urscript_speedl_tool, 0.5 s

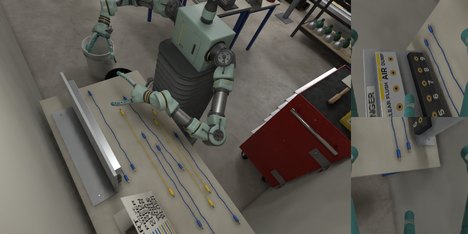R -270 817 899, -16 64 -76, -97 -23 1, 142, tips 0 -82 147, 71 41 147, -71 41 147. L -97 794 639, -78 42 47, 62 63 47, 142, tips 0 82 147, 71 -41 147, -71 -41 147. Base. Camera 1018, 17 83 54, 98 -20 0

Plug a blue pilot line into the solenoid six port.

speedl(in_tool([0.000, 0.000, 0.000, 0.00, 0.00, 0.00]), a=5) # right
rq_move(0) # right
set_thumb([0.000, 0.000, 0.000]) # right
set_index([0.000, 0.000, 0.000]) # right
set_middle([0.000, 0.000, 0.000]) # right
speedl(in_tool([0.022, 0.031, 0.010, -0.18, 0.03, -0.22]), a=5) # left
rq_move(0) # left
set_thumb([0.000, 0.000, 0.000]) # left
set_index([0.000, 0.000, 0.000]) # left
set_middle([0.000, 0.000, 0.000]) # left
set_base([0.000, 0.000, 0.000])
